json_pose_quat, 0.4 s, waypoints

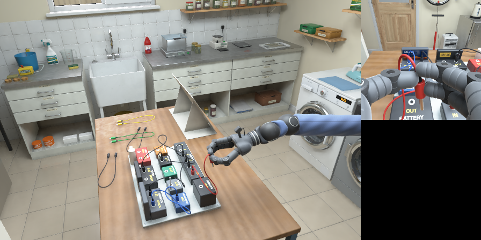R 563 -673 216, 94 -17 -30, -19 -98 -3, 0, tips 0 -15 158, 15 2 159, -15 15 160. Base. Camera 970 71 871, -31 -81 -50, -92 38 -3
{"arm": {"position": [0.563, -0.673, 0.216], "rotation": [0.043, 0.801, -0.086, 0.591], "gripper": 0.000, "thumb": [0.000, -0.015, 0.158], "index": [0.015, 0.002, 0.159], "middle": [-0.015, 0.015, 0.160]}, "base": [0.000, 0.000, 0.000]}

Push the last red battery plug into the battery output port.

{"arm": {"position": [0.610, -0.659, 0.175], "rotation": [0.018, 0.724, -0.118, 0.680], "thumb": [0.000, -0.002, 0.151], "index": [0.015, -0.007, 0.153], "middle": [-0.015, 0.003, 0.154]}}
